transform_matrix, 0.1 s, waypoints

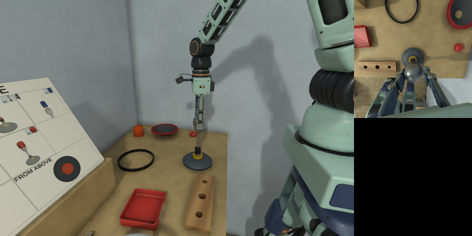R 399 -152 197, 1 -1 -100, 26 -97 1, 46. Base. Camera 315 494 455, 25 -90 -35, -97 -26 -1
matrix: 0.966 0.258 0.006 0.399 0.258 -0.966 -0.006 -0.152 0.004 0.007 -1.000 0.197; gripper: 0.046
base: 0.000 0.000 0.000

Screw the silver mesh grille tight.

matrix: 0.966 0.259 0.005 0.398 0.260 -0.966 -0.006 -0.152 0.004 0.007 -1.000 0.197; gripper: 0.069
